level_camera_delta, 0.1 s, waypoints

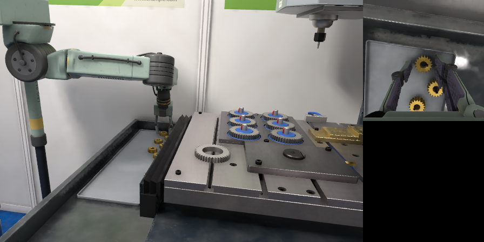R -70 438 1266, 0 97 24, 100 0 -2, 48. Base. Camera 1111, 1 29 96, 100 -4 0

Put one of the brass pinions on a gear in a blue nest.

R500504500500500500500 B501500500
